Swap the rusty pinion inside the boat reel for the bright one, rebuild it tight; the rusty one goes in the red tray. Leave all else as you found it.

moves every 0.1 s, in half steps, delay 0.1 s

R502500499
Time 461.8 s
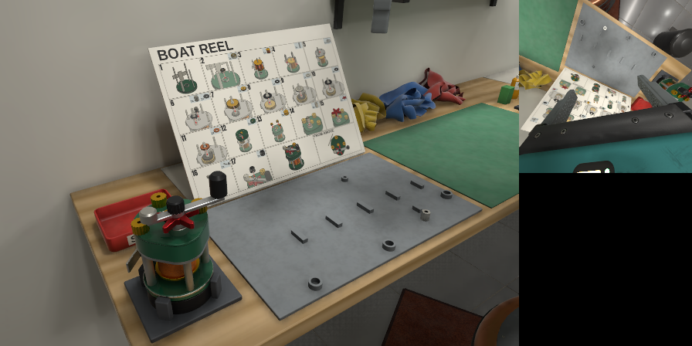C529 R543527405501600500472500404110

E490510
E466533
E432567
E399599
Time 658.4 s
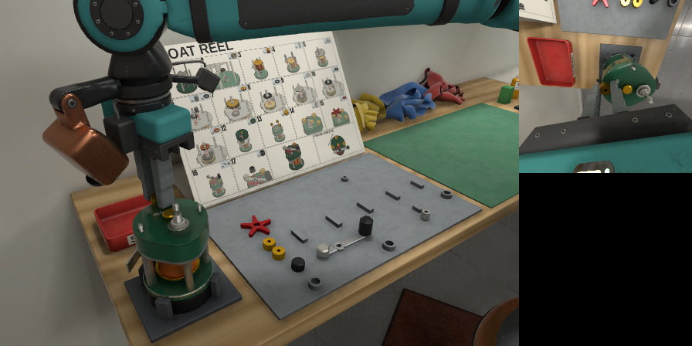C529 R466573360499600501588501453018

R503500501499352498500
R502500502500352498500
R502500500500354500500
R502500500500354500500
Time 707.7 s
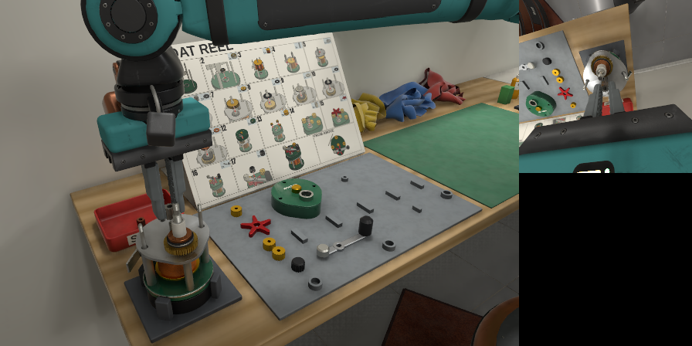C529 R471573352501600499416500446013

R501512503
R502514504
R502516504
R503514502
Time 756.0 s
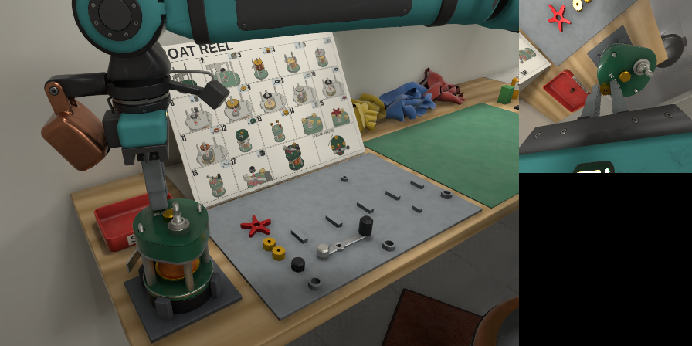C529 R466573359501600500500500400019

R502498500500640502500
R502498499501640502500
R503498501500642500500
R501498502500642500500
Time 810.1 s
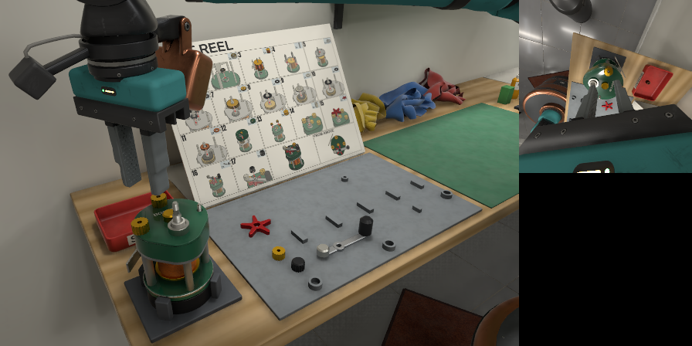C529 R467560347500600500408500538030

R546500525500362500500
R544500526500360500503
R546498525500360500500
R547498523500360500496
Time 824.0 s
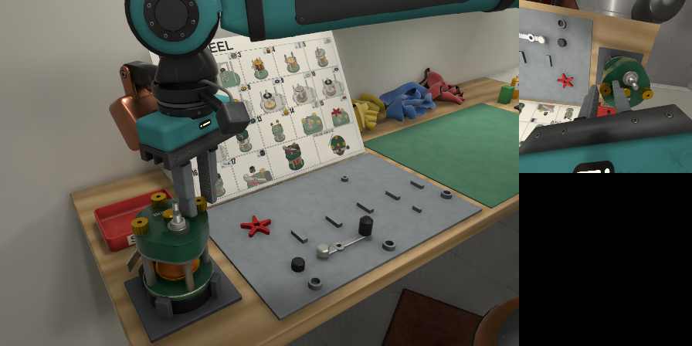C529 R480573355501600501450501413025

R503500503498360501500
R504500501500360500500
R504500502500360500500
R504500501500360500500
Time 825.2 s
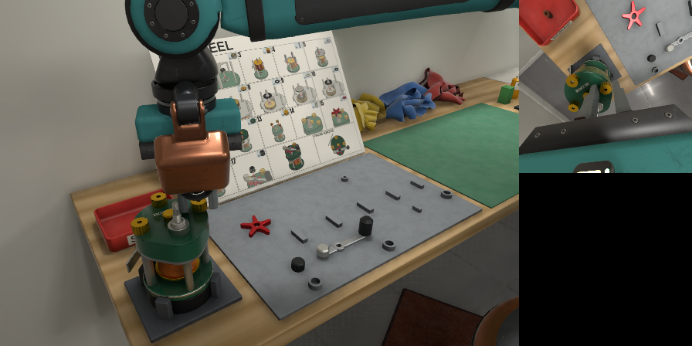C529 R479573356500600501595500530025

R502500501500360500500
R502500501500384500500
R503500500500426500500
R503500501500464500500
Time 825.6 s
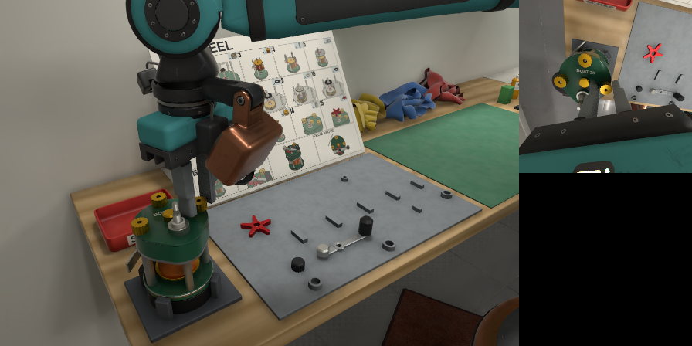C529 R479573356499600500551500586025

hold
hold
hold
R503500501500500500489
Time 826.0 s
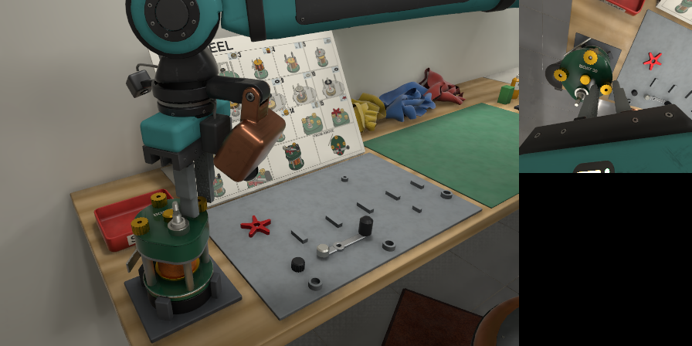C529 R479573356499600500542500591025

hold
hold
hold
R503500501500508500495
R502500499500546500500
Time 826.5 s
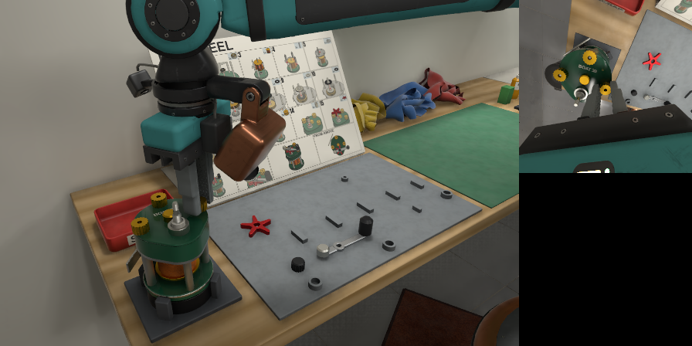C529 R479573356499600500542500591019

R502500499500588500500
R502500499500620500500
R502500499498636501500
R501500499499640501500
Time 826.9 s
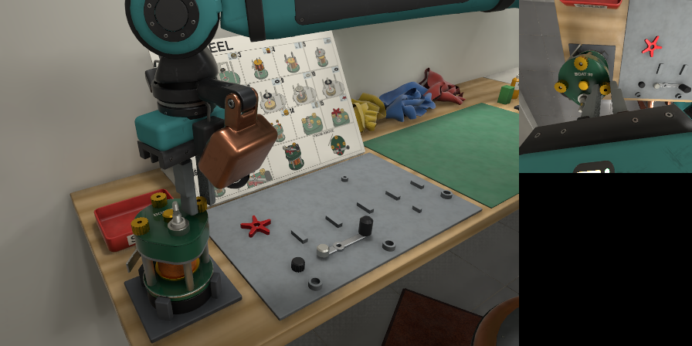C529 R479573357500600501573500569019

R503500499499642502500
R503500499499642502500
R502498498500642502500
R502498500500642502500
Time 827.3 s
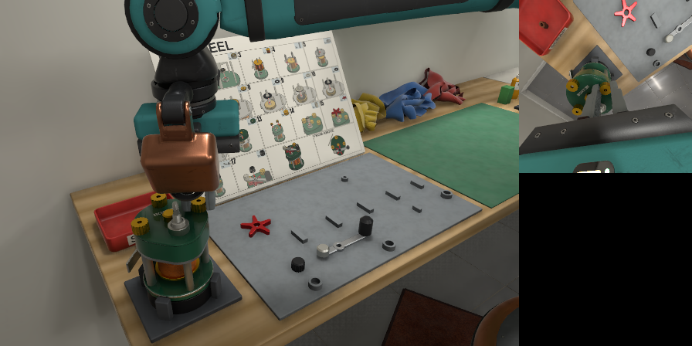C529 R479573357500600501599500487019

R502498500500642502500
R502500499499642503500
R503500500500644503500
R503500500499644501500
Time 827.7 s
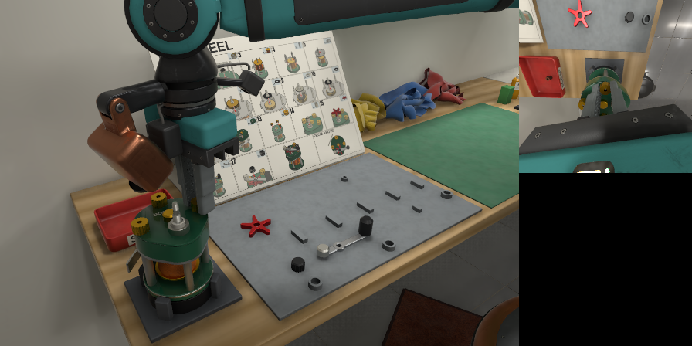C529 R480573356501600501560500420019

R503500499500642500500
R503500499500642500500
R502500498500642500500
R502500500500642500500
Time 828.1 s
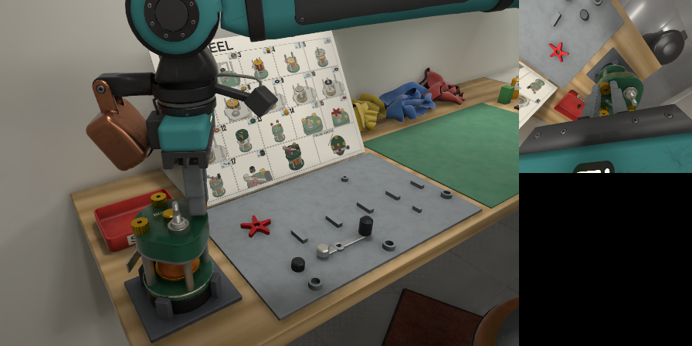C529 R480573356501600500484500401019

R502498499500642500500
R503498501500642500500
R501500502500642500500
R503500500500642500500
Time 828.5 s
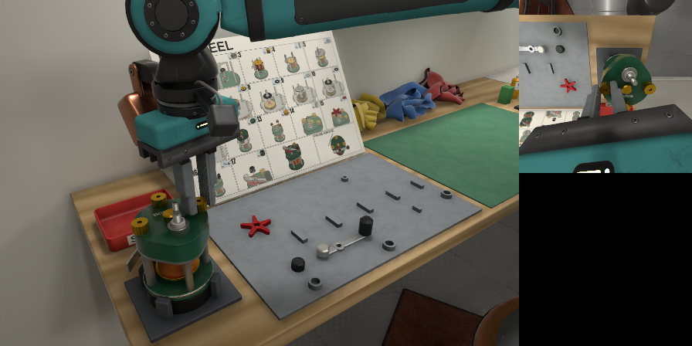C529 R480573356501600500424500435019

R503500499500642500500
R503498499500644500500
R502498500500642500500
R504498500500642500500
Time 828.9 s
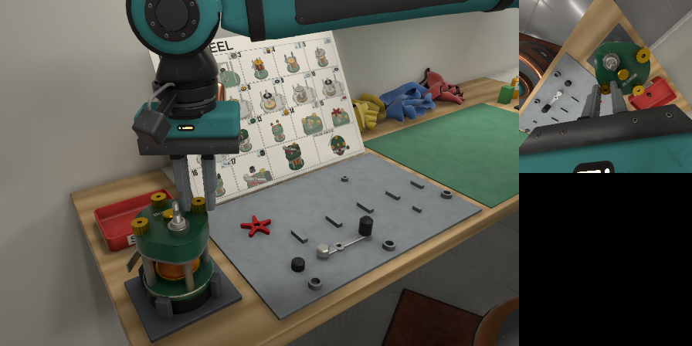C529 R479573356500600499402500519019

R504498499500634500500
R504498500500598500500
R503498500500556500500
hold
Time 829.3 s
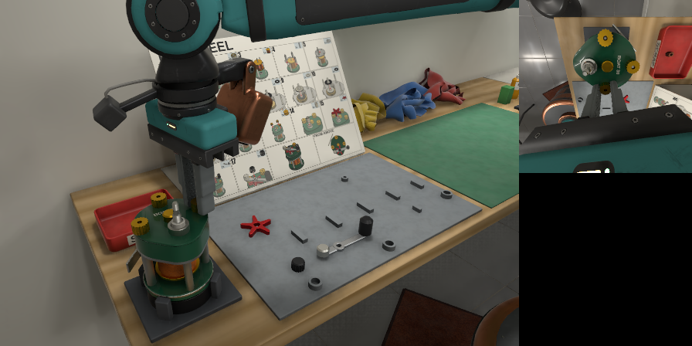C529 R479573356500600500433500574019

hold
hold
hold
R503498500500500500514
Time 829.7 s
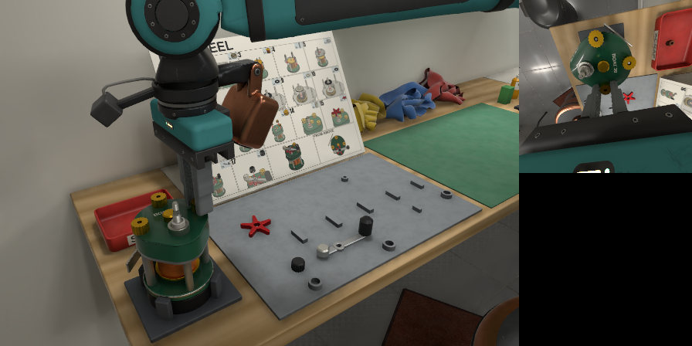C529 R479573356500600500440500580019

R503498500500500500507
hold
hold
R503500502500476500500
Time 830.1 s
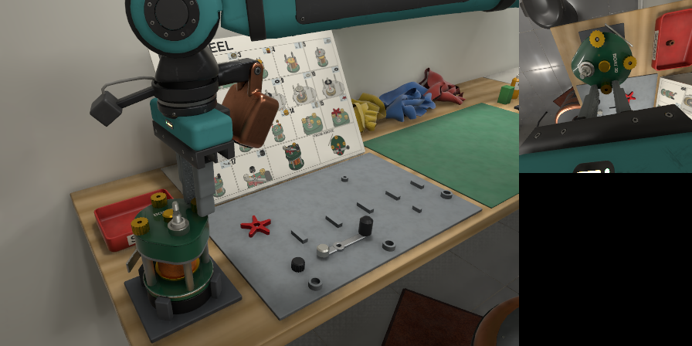C529 R479573356500600500440500580026

R503500502500434500500
R503502502500394500500
R503502503500370500500
R503502500500362500500
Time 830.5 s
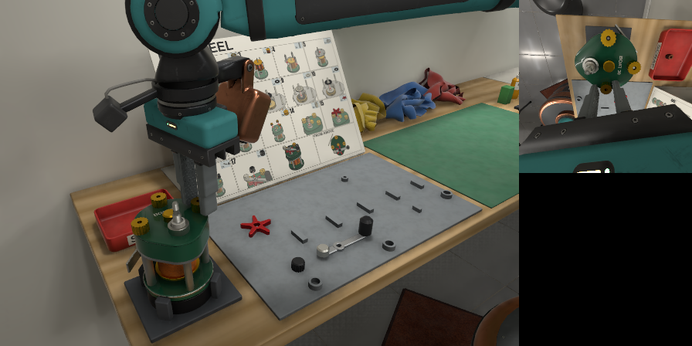C529 R479573356500600500420500560026

R503500501498360501500
R502500499498360501500
R502498500500360500500
R502498500500360500500
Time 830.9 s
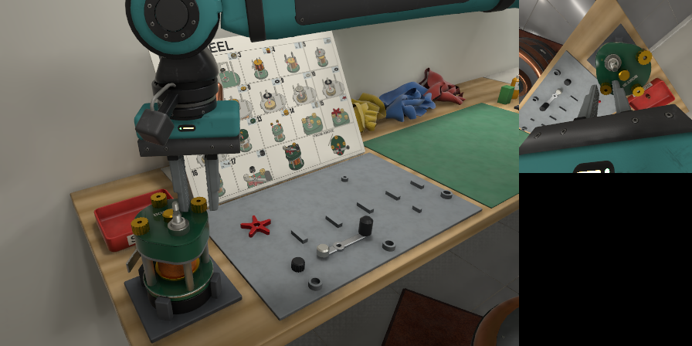C529 R479573355501600499401501486026

R504500501499360502500
R503500502499358502500
R503500503499358501500
R501500502500358500500
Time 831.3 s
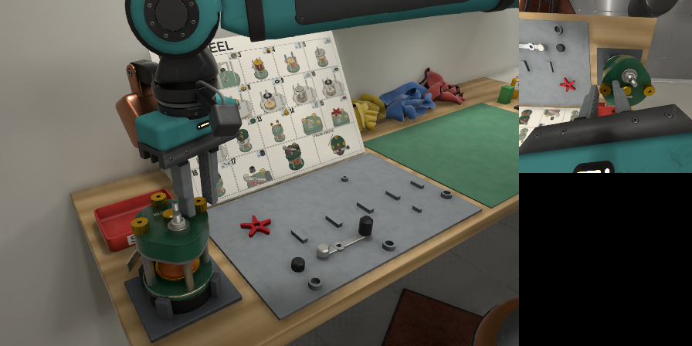C529 R480573355501600500441500419026

R501502502500360500500
R502502501500360500500
R502500502500360500500
R502500500500360500500
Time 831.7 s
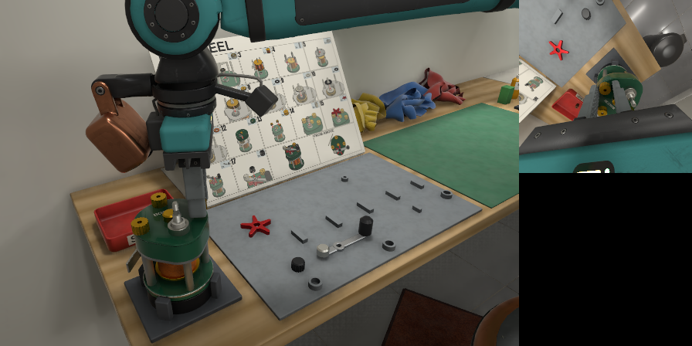C529 R480573356501600501517501401026

R502500501498360499500
R502500501498360499500
R503500503500358500500
R503500501500358500500
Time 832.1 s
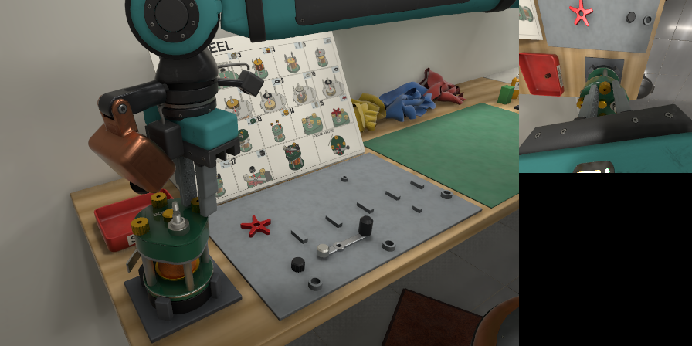C529 R480573356500600501588500452026

R503500501500358500500
R502500502500360500500
R502500502500360500500
R502498500500360500500
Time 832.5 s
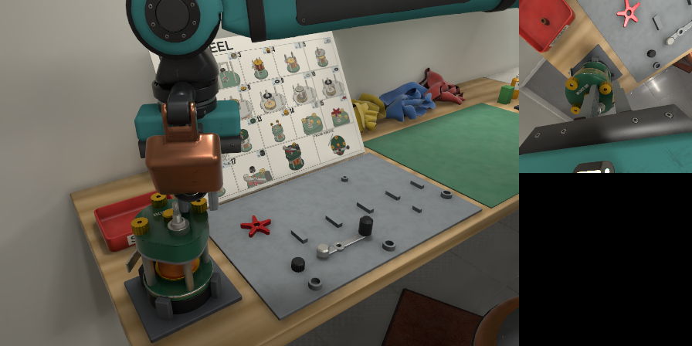C529 R479573356499600501595500530026

R503498499500360500500
R503498499500384500500
R503500500500426500500
hold
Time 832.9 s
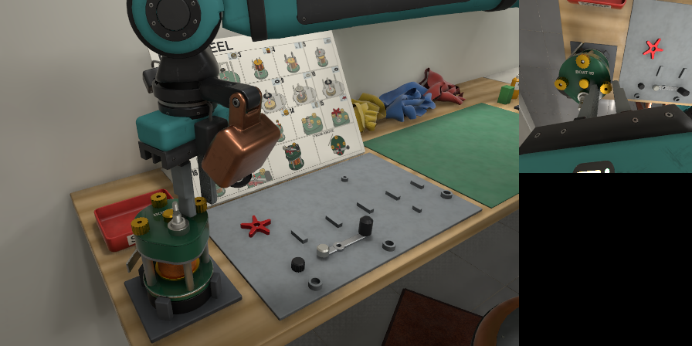C529 R479573356499600500551500586026

R503500501499488498500
hold
hold
hold
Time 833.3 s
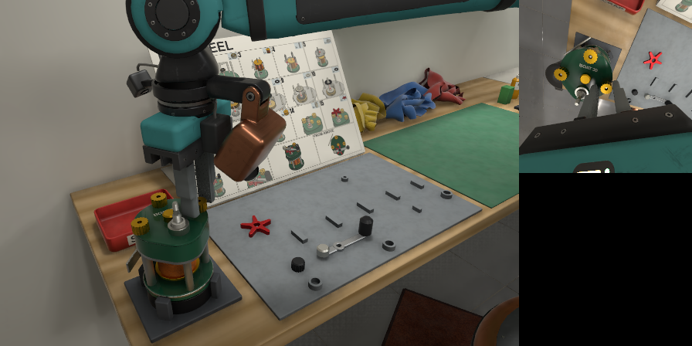C529 R479573356500600500543500590026

R503500501500500500489
hold
hold
hold
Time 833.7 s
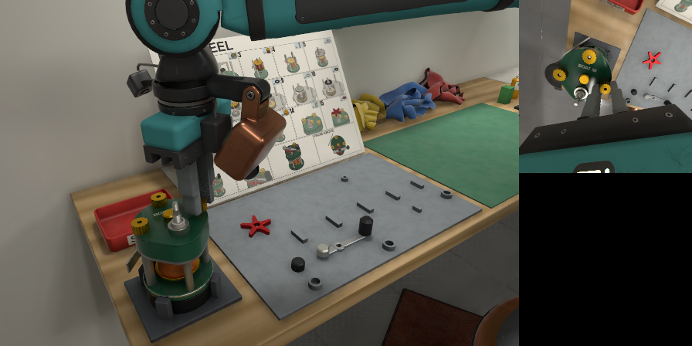C529 R479573356500600500543500590019

R500500500501508502500
R502502499501544502495
R502502499501588502500
R502502499500620500500
R503502500498636501500
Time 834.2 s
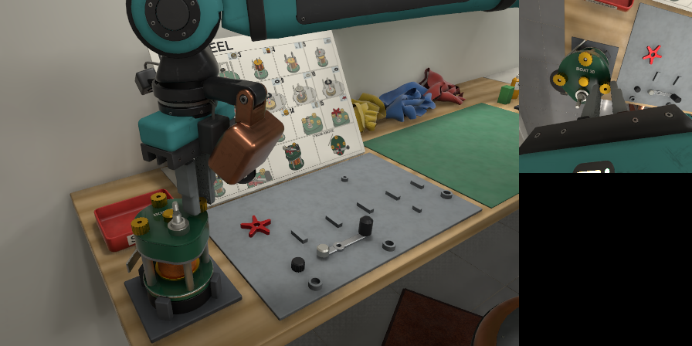C529 R479573356500600501560500580019

R503502500499640501500
R502502501499642502500
R504500501499642502500
R504500501500642500500
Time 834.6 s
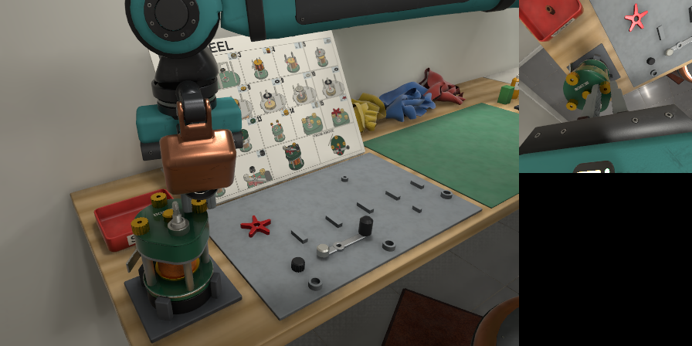C529 R479573356500600501600500506019

R504500502500642500500
R504500501500642500500
R505500502500642500500
R506500501500642500500
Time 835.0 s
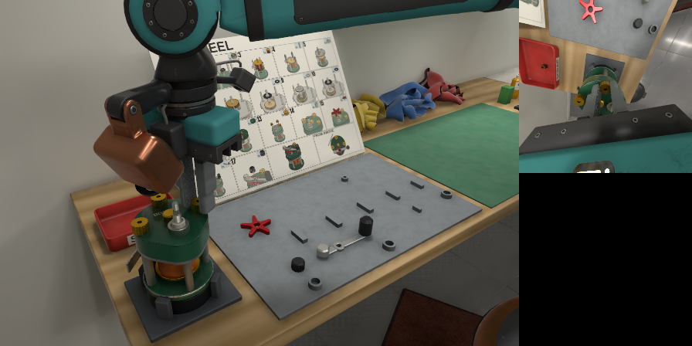C529 R480573356501600501580500441019

R506500503500642500500
R506500501500642500500
R506500500500642500500
R506500501500642500500
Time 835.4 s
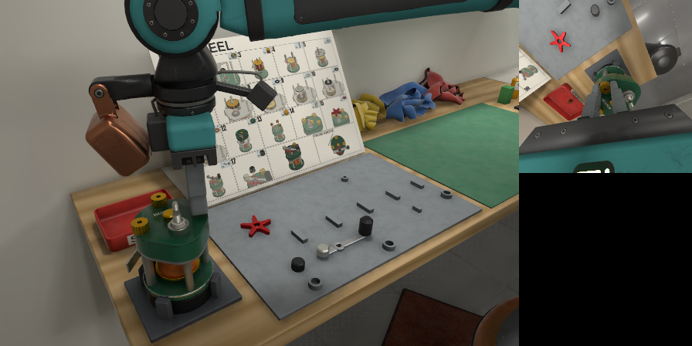C529 R480573356501600500513500401019

R506500500500642500500
R506500498500642500500
R504500500499642498500
R504500499499642498500
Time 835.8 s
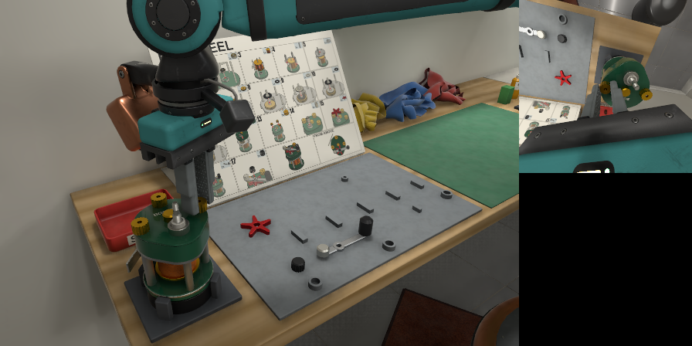C529 R479573356500600500438500421019

R504502498498642499500
R503502499500642500500
R504500499500642500500
R504500498500642500500
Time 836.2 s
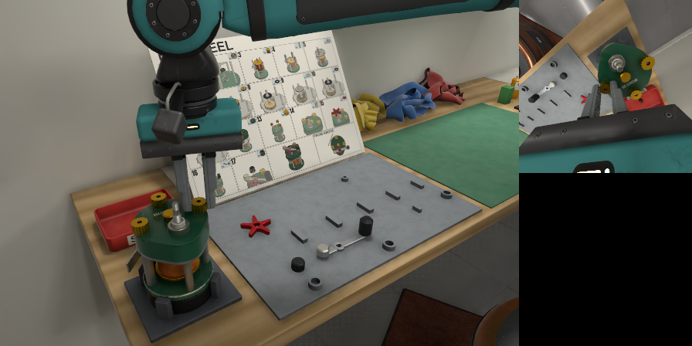C529 R479573356500600500400500500019

R504502498498642500500
R504502499498634501500
R504502498498598501500
R503502500499556498500
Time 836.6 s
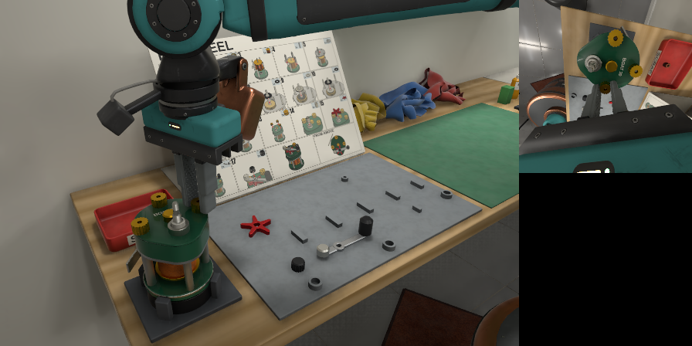C529 R479573356499600500423500563019

R503502500
hold
hold
hold
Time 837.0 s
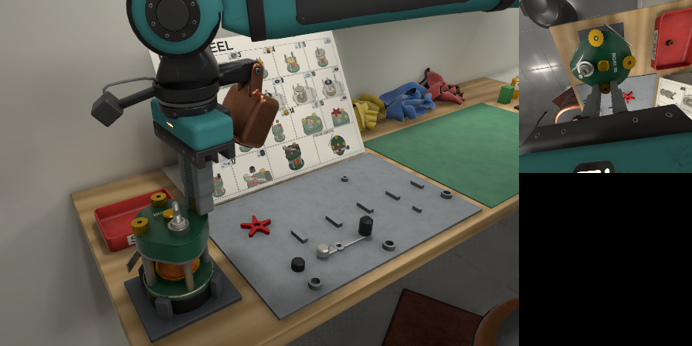C529 R479573356500600500440500580019

R503502500500500500514
R503502500499500502507
hold
hold
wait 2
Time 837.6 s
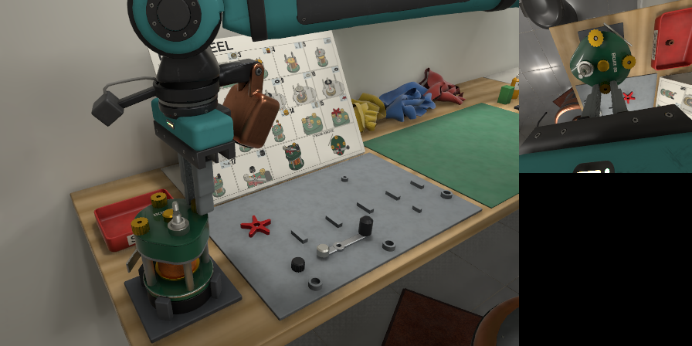C529 R479573356499600500440500580019

hold
hold
R502500501500476500500
R502500501500434500500
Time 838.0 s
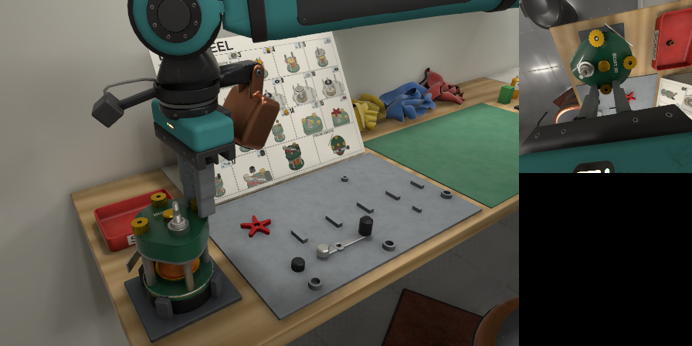C529 R479573356499600500440500580026

R502500501500394500500
R500500503500370500500
R501500502500362500500
R502500504500360500500
